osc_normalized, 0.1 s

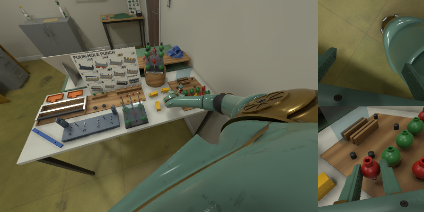R 488 -546 837, 39 -83 -41, -91 -42 0, 29. L 97 335 749, 0 0 -100, 0 -100 0, 110. Base. Head -38 51. Camera 109 -47 1418, 49 -39 -78, -62 -79 0

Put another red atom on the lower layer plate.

[0.004, 0.005, 0.148, 0.000, 0.000, 0.000, 0.62, 0.000, 0.000, 0.000, 0.000, 0.000, 0.000, -1.00, 0.000, 0.000, 0.000, 0.000, 0.000]
